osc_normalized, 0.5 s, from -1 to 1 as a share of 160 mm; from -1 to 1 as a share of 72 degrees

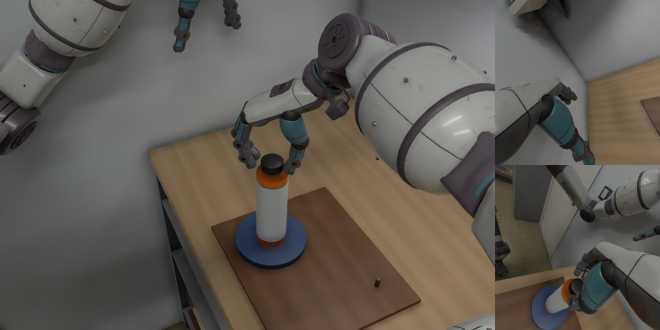R 659 77 226, 0 1 -100, -42 91 1, 47, tips 21 24 153, 30 91 154, 6 92 154. L 762 347 341, 0 0 -100, -100 0 0, 119, tips 21 13 152, 30 -130 154, 6 -130 154. Camera 193 -350 767, 52 54 -66, 71 -70 -2

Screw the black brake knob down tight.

[0.007, 0.002, -0.011, -0.009, -0.001, -0.010, 0.31, -0.002, 0.030, 0.000, 0.000, -0.018, 0.000, 0.000, -0.026, 0.000, 0.000, 0.000, 0.000, 0.000, 0.000, 0.000, -1.00, 0.000, 0.000, 0.000, 0.000, 0.000, 0.000, 0.000, 0.000, 0.000]
